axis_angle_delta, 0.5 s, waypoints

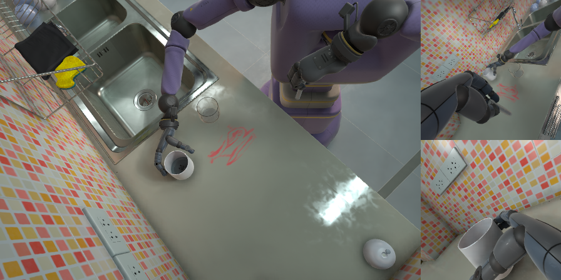R 542 -515 61, 71 66 -26, 68 -73 1, 83, tips 17 -16 102, 26 97 104, 7 97 104. L 378 -160 278, 0 -1 -100, -37 93 -1, 2, tips 17 -31 105, 26 -48 106, 7 -48 106. Camera 725 -290 846, -31 -15 -94, -7 99 -13

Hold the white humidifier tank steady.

right position: 0.0 0.0 0.0; gripper: 8.0; thumb: 0.0 0.9 0.3; index: 0.0 -0.9 0.2; middle: 0.0 -0.9 0.2
left gripper: 0.0; thumb: -0.1 -1.0 -0.3; index: 0.0 0.8 -0.4; middle: 0.0 0.3 -0.1
